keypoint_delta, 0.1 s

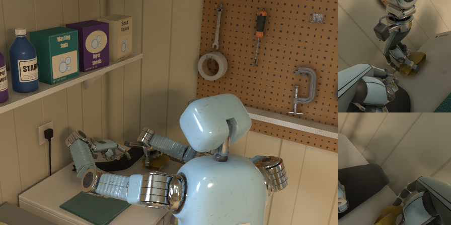R -45 966 1718, -1 100 -5, 17 5 98, 48, tips 17 39 128, 17 138 128, 7 68 74, -9 63 65, -21 61 56. L -202 937 1630, 7 99 8, -68 11 -72, 0, tips 35 -119 86, 32 -167 127, 6 -62 69, -9 -59 62, -21 -57 57. Camera 1836, 2 39 92, 100 -5 0

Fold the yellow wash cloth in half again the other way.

R499496504498495478501504497t500493499i500510500m500500506r500500506l500500501 L500500500t500500500i500500500m501500500r500500500l501500500
